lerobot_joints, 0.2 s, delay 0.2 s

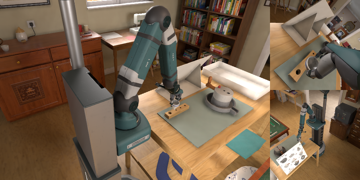R joints -9 23 140 -20 0, 471 83 897, 0 0 -100, 99 16 0, 31, tips 15 16 124, 15 79 125, 6 45 63. Torso joints 653. Base. Camera -245 -521 1593, 47 69 -56, 83 -55 1
{"j1.pos": -9.4, "j2.pos": 23.2, "j3.pos": 140.1, "j4.pos": -20.2, "j5.pos": -0.1, "grip.pos": 32, "thumb_x.pos": 15.3, "thumb_y.pos": 15.7, "thumb_z.pos": 124.2, "index_x.pos": 14.9, "index_y.pos": 79.1, "index_z.pos": 125.2, "middle_x.pos": 6.5, "middle_y.pos": 44.6, "middle_z.pos": 63.0, "t1.pos": 652.9, "forward.pos": 0.0, "left.pos": 0.0, "turn_left.pos": 0.0}

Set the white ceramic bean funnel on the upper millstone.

{"j1.pos": -4.2, "j2.pos": 25.3, "j3.pos": 124.7, "j4.pos": -6.8, "j5.pos": 0.1, "grip.pos": 17, "thumb_x.pos": 16.4, "thumb_y.pos": 32.1, "thumb_z.pos": 121.5, "index_x.pos": 16.3, "index_y.pos": 63.8, "index_z.pos": 122.8, "middle_x.pos": 6.5, "middle_y.pos": 44.7, "middle_z.pos": 62.9, "t1.pos": 652.9, "forward.pos": 0.0, "left.pos": 0.0, "turn_left.pos": 0.0}
